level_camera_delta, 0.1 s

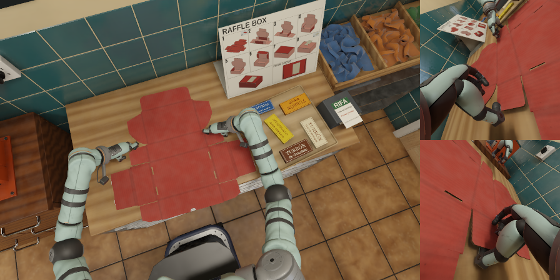R 23 1008 336, -14 99 1, -98 -14 11, 29, tips 13 11 90, 13 68 91, 5 37 63. L -300 957 245, 11 99 9, -75 14 -65, 24, tips 13 -14 91, 13 -65 92, 5 -36 62. Base. Camera 1010, 0 95 30, 100 -1 0

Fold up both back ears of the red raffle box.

R480501496500498500501t501501500i500500500m500500500 L481503492500500500492t500503499i500497499m500500501 B500500500
